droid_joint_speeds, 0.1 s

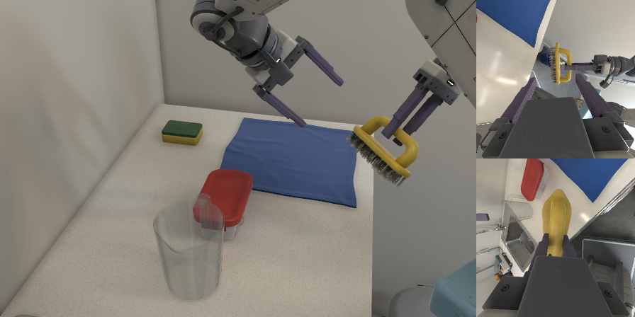R joints -6 27 124 70 37 -41, 668 -3 227, 15 59 -80, -19 -78 -60, 25. L joints 16 37 88 40 81 -41, 720 146 318, -11 -70 -71, -12 -70 71, 80. Torso joints 892. Camera 140 667 718, 70 -44 -56, -53 -85 0

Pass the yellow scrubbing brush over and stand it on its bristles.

[-0.49, -0.06, -0.07, -0.63, -0.43, 1.36, 0.78, 0.34, 0.04, -0.31, -0.17, 0.40, -0.06, 0.00, 0.000]
